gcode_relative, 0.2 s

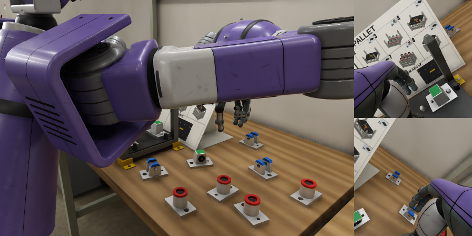R 434 -222 172, -1 0 -100, 95 -30 -1, 50, tips 14 14 124, 24 79 125, 6 79 125, -10 40 66. L 477 126 141, -2 1 -100, -97 25 3, 46, tips 15 -16 124, 24 -77 125, 6 -77 126, -10 -42 61. Base. Camera -201 -508 451, 75 55 -36, 59 -81 0

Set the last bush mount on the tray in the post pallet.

T1 G91 G1 X8.2 Y34.9 Z-31.0 A-0.4 B-0.2 C-8.2 S50.1
T2 G91 G1 X-9.6 Y34.3 Z25.5 A0.1 B-0.1 C-0.3 S46.0
T2 M100 (ring) 0.0 0.2 1.5
